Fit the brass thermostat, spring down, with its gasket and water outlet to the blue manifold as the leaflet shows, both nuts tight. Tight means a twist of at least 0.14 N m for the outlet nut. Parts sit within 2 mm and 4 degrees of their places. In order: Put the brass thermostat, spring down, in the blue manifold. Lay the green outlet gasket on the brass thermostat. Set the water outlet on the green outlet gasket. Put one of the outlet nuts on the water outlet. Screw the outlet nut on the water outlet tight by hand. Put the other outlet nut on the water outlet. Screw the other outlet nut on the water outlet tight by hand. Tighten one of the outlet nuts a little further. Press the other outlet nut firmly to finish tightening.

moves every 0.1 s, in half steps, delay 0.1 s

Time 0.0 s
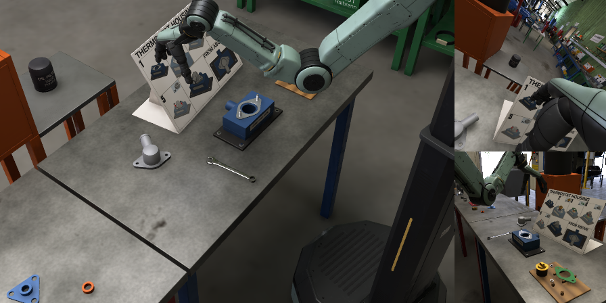C546 R460752576500600500435500576115t519487648i527625649m505626650r484626645e557739554

hold
Rm500498500
Ri497500500m500477498r500488501
Ri495500500m501448482r500451492
Ri493500499m502435455r502430465
Rm502453450r503440438
Rm502480464r504472445
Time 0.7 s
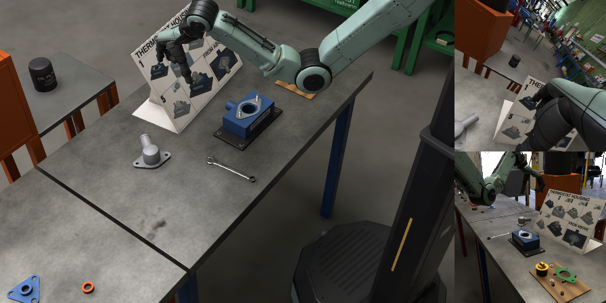C546 R460752575500600500435500576083t519487647i521622650m507557609r485554611e557739554

hold
Rm500498492r500500491
Ri500501500m500500494
R509502504t500503501i500497500m500500496
R521506511t500507501i500494500r500500499
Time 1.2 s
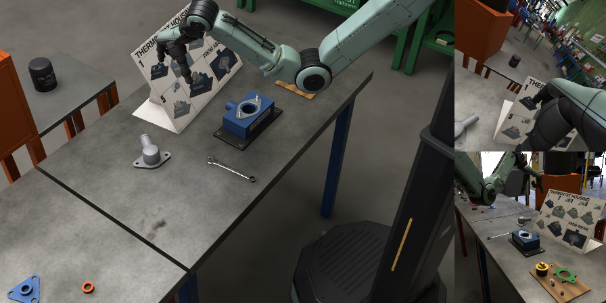C546 R461752576500600500435500576080t520487648i520620650m508553590r487548580e557739554

R539512520t500510501i500491500
R555514529t500511500i500490500
R571518538t500510500i500490500
R583522545500496500500t500510500i500489498
R589526547t500510500i500489492
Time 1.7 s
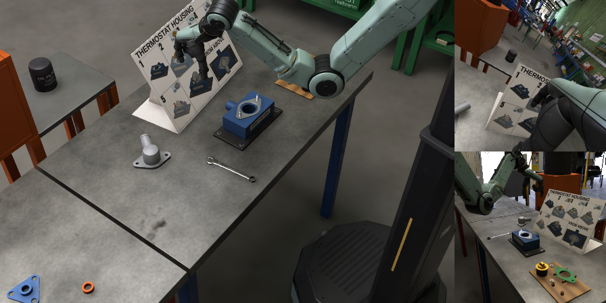C546 R475756583500600500435500576058t520502649i520606650m508553590r487548580e567746556

R589526545501496498500t500510495i501490486
R588528543501494498500t500511488i501491483
R586530542501494498500t501510484i502492488
R586532542499496497500t501507487i501491495
R586530542499496497500t502507491i502490499
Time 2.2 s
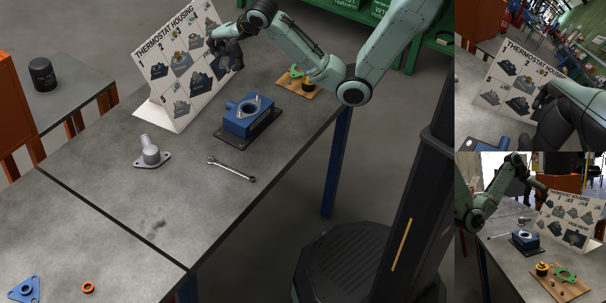C546 R502765597500600500430500572031t521520633i522587631m508553590r487548580e594758560

R586528544500494500500t501508495i500495500
R588530545500494500500t501510498i501495500
R588530543501496498500t500508499i500497500
R588526545501496498500t500504500
R588526545501494498500
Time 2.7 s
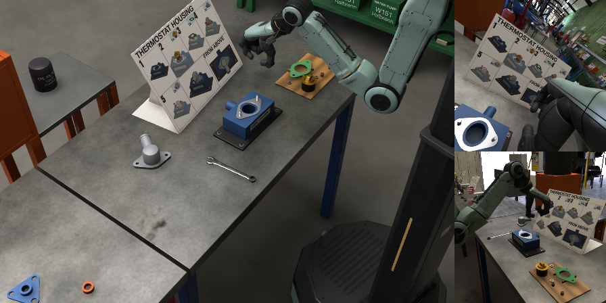C546 R525772608500600500427500568015t522531629i523579631m508553590r487548580e611761557

R589530545t500501500
R590530544500496500500t500502500
R586528544502494501500t500500499i500497499m500500499
R584528543503496499500t500500499i500499500m500500499
R581528540501496498500t500501499i500498499
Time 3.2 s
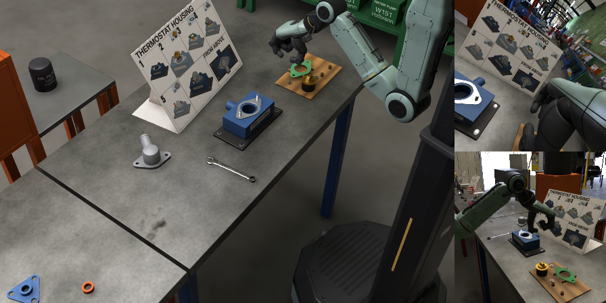C546 R549780621499600500423499564013t522533628i523577630m508552589r487548580e625762548

R575536538501496498500t500500501i500501500m500500501
R568548534501496498500t500501500m500500501
R554556527t500501500
R534556518t500501500
R518546509
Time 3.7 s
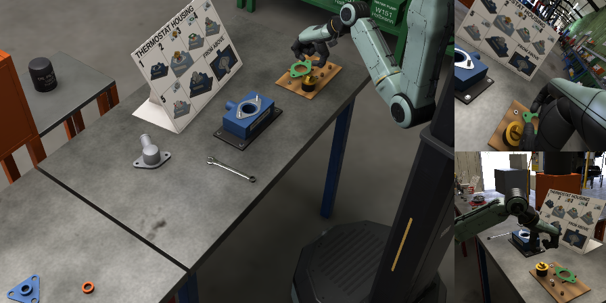C546 R568793630499600500421500562012t522535628i523578630m508552590r487548580e627761540

R507532505
R501518503
R502506501
hold
hold
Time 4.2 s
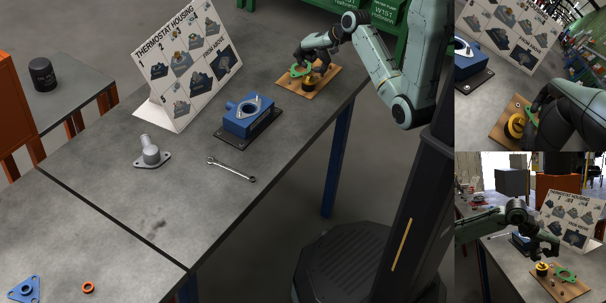C546 R569798631500600500421500562012t522535629i523578630m508552590r487548580e627761538

R499512497
R498524495
R499528493
R498524495
R499520497
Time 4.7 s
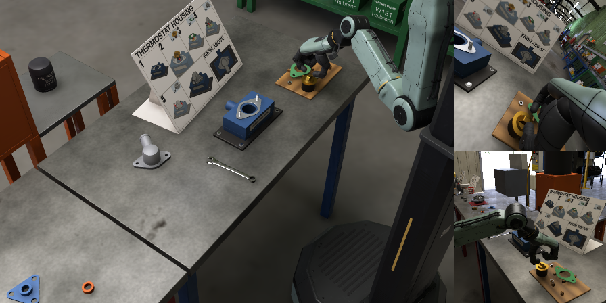C546 R569803630500600500421500562012t522535629i523578630m508552590r487548580e628760537

R498516499
hold
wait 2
Rt500501500i500499500
Rt500505500i500496500
hold
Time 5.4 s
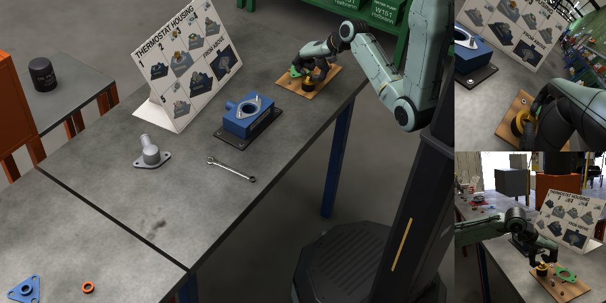C546 R569806630500600500421500562011t522535629i523578630m508552590r487548580e628760536

Ri500495500
Ri500495500
Rt500501500
Rt500501500i500495500
Rt500503500i500495500
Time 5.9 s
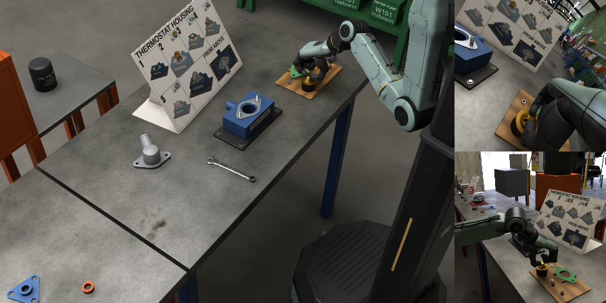C546 R569806630500600500421500562003t522540629i524571630m508552590r487548580e628760536

Rt500504500i500495500
Rt500499500i500499500
Rt501502498i501497498m500500499r500500499
Rt501505497i501495496m500499496r500500496
Rt501508496i501493496
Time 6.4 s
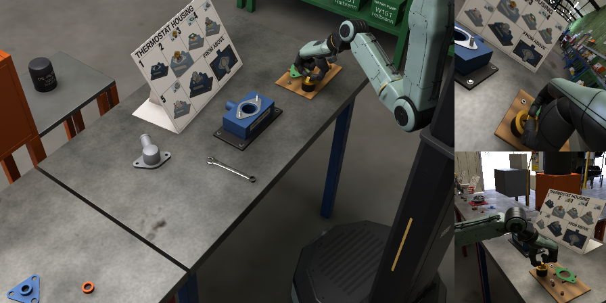C546 R569806630500600500421500562000t522541628i525568631m508552589r487548579e628760536

Rm500500496r500500496
Rt501508497i502492497m500500496r500500497
Rm500500496r500500497
Rm500500496r500500497
Ri501493496m500500496r500501497
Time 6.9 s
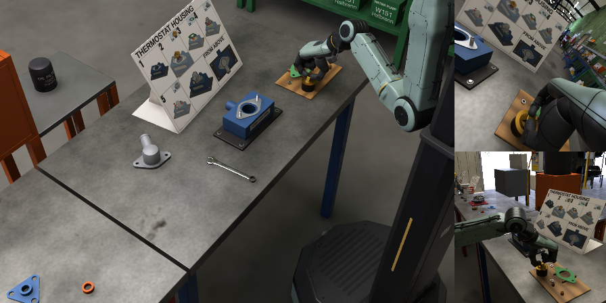C546 R569806630500600500421500562000t523541628i525567631m508552583r487549574e628760536

hold
R501500498m500500496r500501497
R501492498
R500480500
R498466499m500502499r499501498
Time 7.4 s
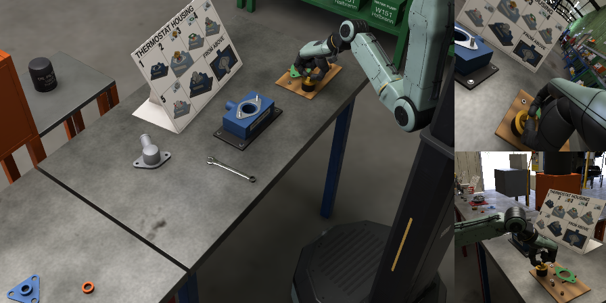C546 R569804629500600500421500562000t523542628i526567631m508552577r487550569e628760536

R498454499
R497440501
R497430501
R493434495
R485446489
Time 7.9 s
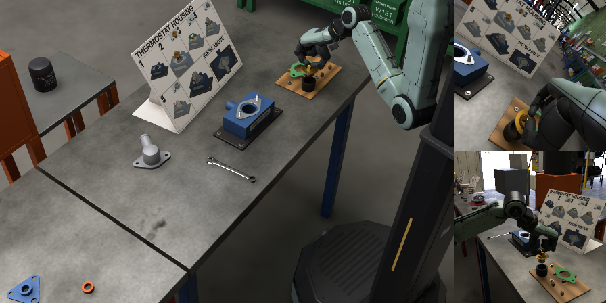C546 R568791629500600501421499562000t522542628i526567631m508554576r486551567e627761539

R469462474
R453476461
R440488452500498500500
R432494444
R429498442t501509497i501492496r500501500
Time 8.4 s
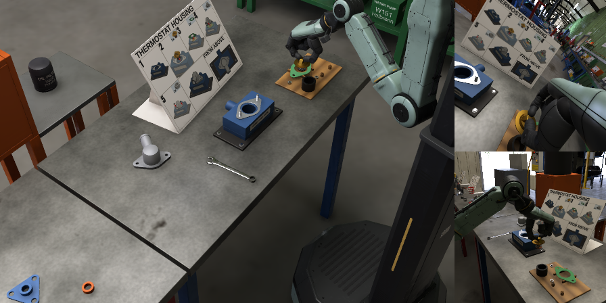C546 R556781619501600501421500561000t523544627i526564629m508554576r486551567e629761543

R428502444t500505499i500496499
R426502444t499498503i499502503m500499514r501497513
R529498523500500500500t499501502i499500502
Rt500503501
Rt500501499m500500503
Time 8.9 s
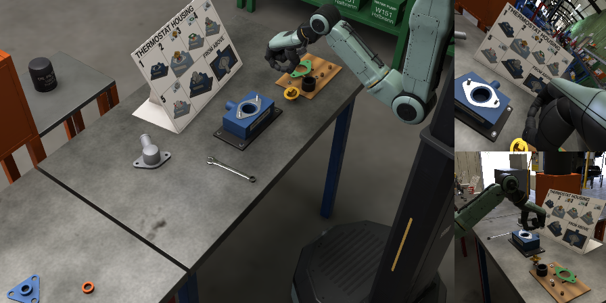C546 R546781612501600501421500561000t522547629i525563631m508552589r487548579e630761544

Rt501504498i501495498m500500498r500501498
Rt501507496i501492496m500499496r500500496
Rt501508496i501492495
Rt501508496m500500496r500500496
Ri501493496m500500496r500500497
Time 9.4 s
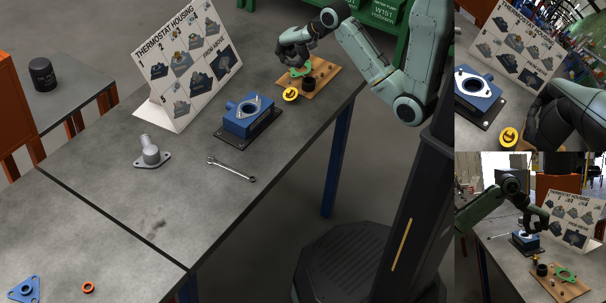C546 R549781614501600501421500561000t522548628i525561630m508552586r487548577e630761544

Rt501506497i501495497m500500498
Rt501498499i500504499m500500502r500500502
Rt500489501i498514501m500501504r500500505
Rt500485503i498517501m500502504r500500506
Rt500488502i498513501m500500503
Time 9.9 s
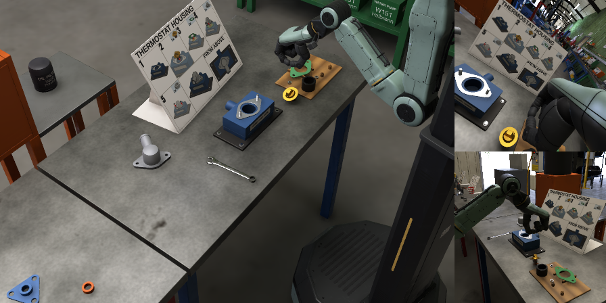C546 R550781614501600501421500561000t522545628i525566630m508552586r487548576e630761544

Rt500494500m499500502
Rm500499502
Rt500500499m500500501
hold
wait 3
R494514498505502493500t500501500i500499500
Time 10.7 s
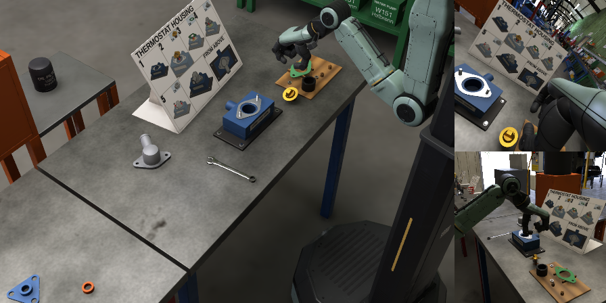C546 R550781614501600501421500561013t522534629i523579631m508553589r487548580e630761544

R490530494510504487500
R487540490515504480500
R487546490520506473500
R486548492520506472500
R489546495520506473500
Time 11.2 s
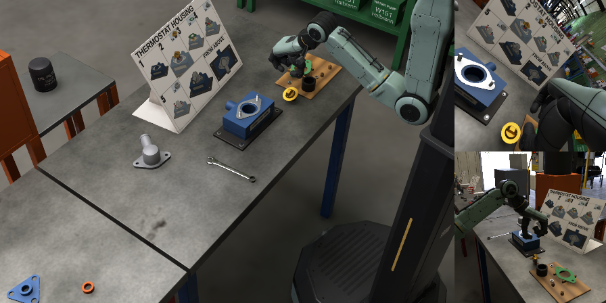C546 R548789613516598512424505565012t522535629i523578631m508553589r487548580e631761546

R496546500518506477500
R504544502515504480500
R509534504
R508522506
R505510504500500500500
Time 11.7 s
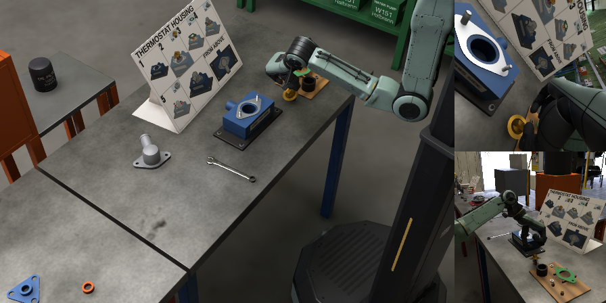C546 R548801614536590524428510569012t522535629i523578631m508553589r487548580e629761549

hold
R500500500
hold
R500502500
R504512502
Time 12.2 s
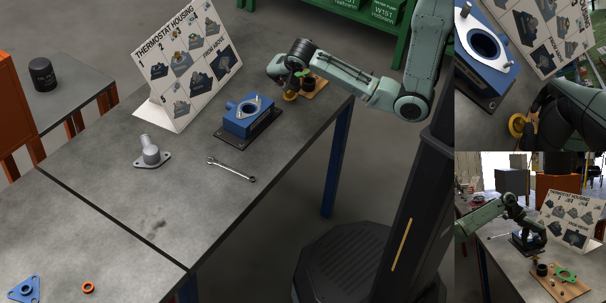C546 R549802614536590524428510569012t522535629i523578631m508553589r487548580e630761548

R506522500503502499500
R508524501
R507522503
R507518503
R506514502
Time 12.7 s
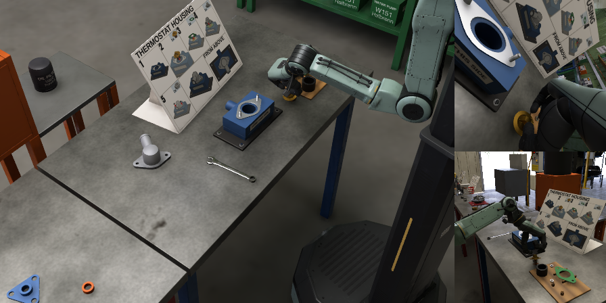C546 R551808615537590525429510570012t522535629i523578631m508553589r487548580e632761548

hold
hold
hold
Rt500503500i501496500
Rt500504500i501495500
Ri501495500
